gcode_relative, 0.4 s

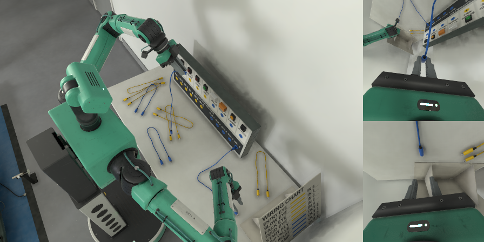R 405 -543 916, 10 -64 -77, 99 16 -1, 33. L 472 -46 1392, 33 -55 -77, 86 51 0, 13. Base. Camera -26 -627 2127, 37 43 -82, 77 -64 0

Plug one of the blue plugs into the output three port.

T2 G91 G1 X-23.8 Y-77.3 Z-2.0 A0.1 B-0.2 C-2.1 S0.0
